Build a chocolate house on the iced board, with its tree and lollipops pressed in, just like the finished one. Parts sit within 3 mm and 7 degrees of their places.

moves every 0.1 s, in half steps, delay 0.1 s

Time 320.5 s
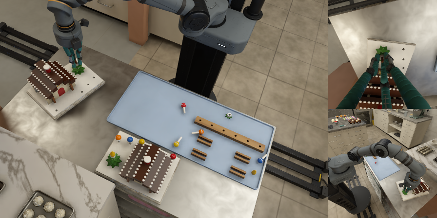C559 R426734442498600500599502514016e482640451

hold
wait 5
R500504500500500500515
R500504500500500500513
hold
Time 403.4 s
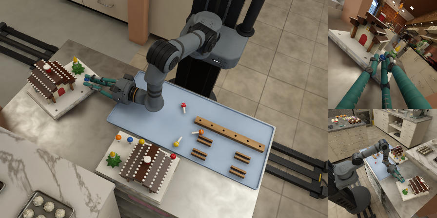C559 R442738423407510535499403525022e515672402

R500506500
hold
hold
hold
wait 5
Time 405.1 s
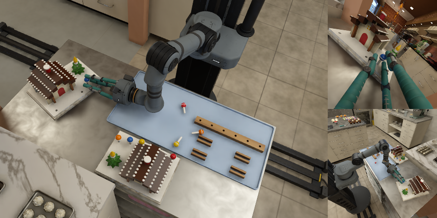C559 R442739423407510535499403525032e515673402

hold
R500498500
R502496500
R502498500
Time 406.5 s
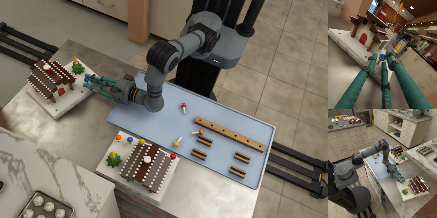C559 R442739423407510535499403525032e515672402

R511498494
R515496495
R530486489
R546470482
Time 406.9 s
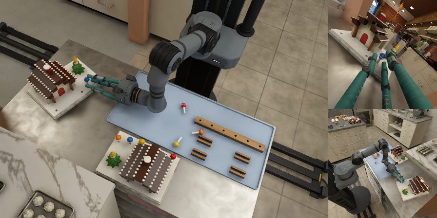C559 R446737421407510535499403525032e519671400

R544446484498500500500
R528432491496502499500
R511452498
hold
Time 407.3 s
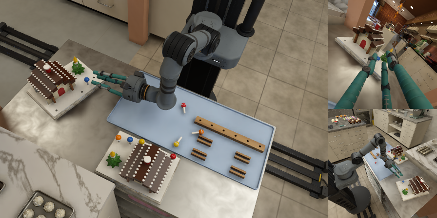C559 R453726419407512535498404527032e527661402

R500500498
hold
R502500500498500502495
R507498493484504499500
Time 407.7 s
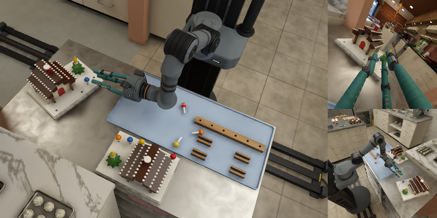C559 R453725419407511536499404527032e528660403

R513496486472508499500
R519494483465510500500
R521496484464510498500
R520496481464508498500e535472519
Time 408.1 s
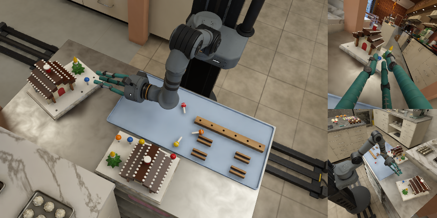C559 R456725416409519538500411546027e532656404

R519496483466508498500
R523494484466512498500
R521496486466514498500
R519498485466514498500
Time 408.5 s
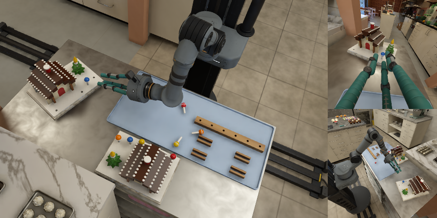C559 R461724412413531538504427568027e539650408

R521498484468514498500
R521496484468514498500
R521496484468516498500
R519494483468516498500
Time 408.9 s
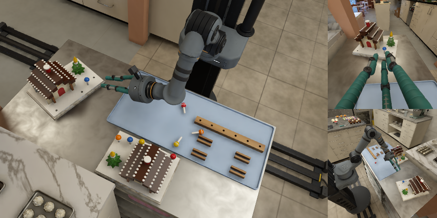C559 R465723409417541538511445583027e543646411

R521496484468516498500
R523496486468518498500
R523496488470522499500
R521498486470522499500
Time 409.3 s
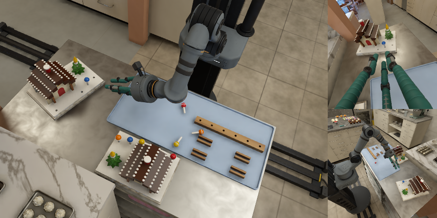C559 R470722405423551538523466591027e546643414

R520498481470520499500
R522496482470520499500
R521498484472522497500
R521498484472522497500
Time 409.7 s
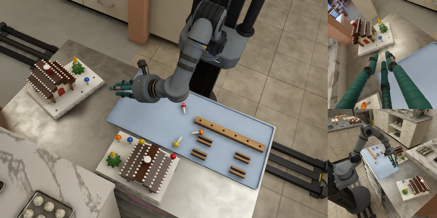C559 R475721401429560537537487592027e548641415

R521498484474524497500
R523496484474526499500
R521498484474526497500
R521500484474526497500
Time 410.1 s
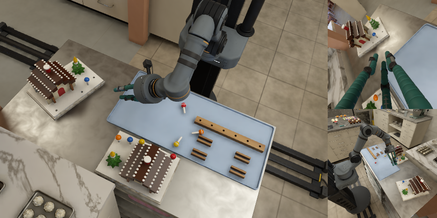C559 R480721398437569537554504584027e548640416

R521500484474526497500
R521498484476526498500
R521498484476526498500
R521500484478528496500
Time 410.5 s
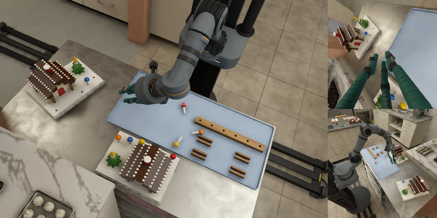C559 R485721394447577534571519568027e548640417

R521500484480530496500
R521500484480530496500
R523500484478530496500
R523500486478530496500
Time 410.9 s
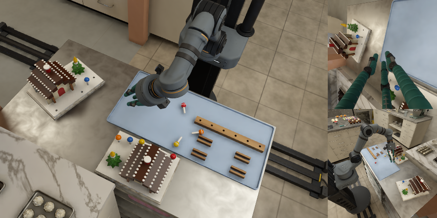C559 R490720390456584533585526546027e547640416

R523500484480530496500
R523500484482532497500
R521500484485532495500
R521502484485532495500
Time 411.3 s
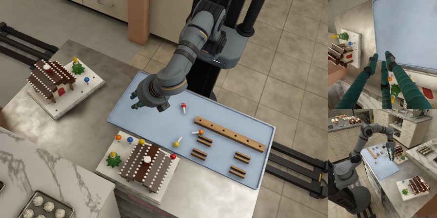C559 R495720386466589530594528521027e546641415

R524502482485532495500
R523502484485534495500
R521500484485534495500
R519502483487532494500
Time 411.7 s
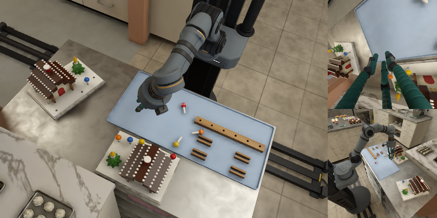C559 R499721383475593527596527497027e545642415

R522502482489532494500
R522504482489534494500
R524504482489536494500
R521502484491534492500
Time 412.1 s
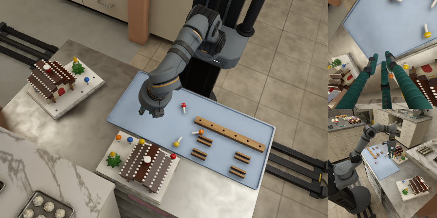C559 R504721379487596524592520467027e543644413

R521502486493532493500
R514502490495520495500
hold
hold
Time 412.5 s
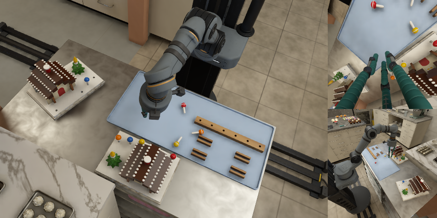C559 R507721377494597522587516453027e541645412

hold
R507502493496514497500
R517502485495530495500
R521502484495536495500
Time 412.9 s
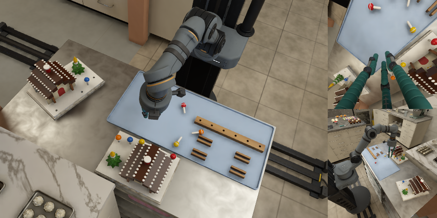C559 R509721375498598520581513443027e540646411

R523502484496536497500
R523502484496536497500
R524504482498536498500
R522506482498536498500
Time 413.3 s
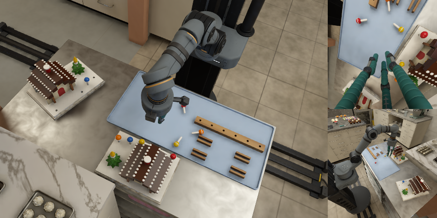C559 R513722372505598518566510425027e540647410

R524506482498536500500
R524504482500536500500e510514490
R524504480502536502500
R522506482501536504500
